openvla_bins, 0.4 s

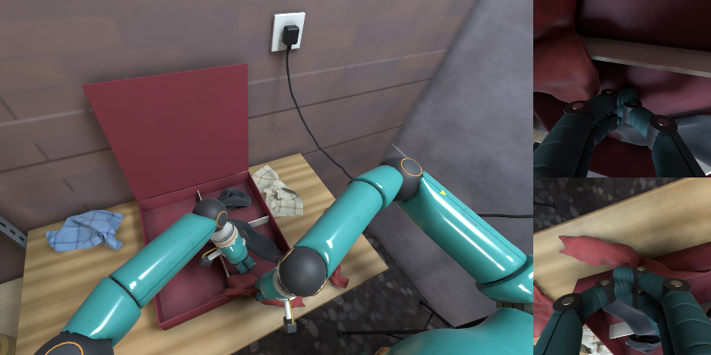R 14 260 599, -18 49 85, -97 5 -23, 0, tips 0 3 137, 12 -1 140, -12 -3 140. L -50 236 699, 29 67 68, -42 -55 72, 0, tips 0 -9 139, 12 7 141, -12 7 142. Base. Camera 1447, 8 -65 -75

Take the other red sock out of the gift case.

128 129 129 128 128 128 141 128 112 129 128 141 128 128 145 128 128 128 128 128 128 128 0 128 128 128 128 128 128 128 128 128 128 128 128
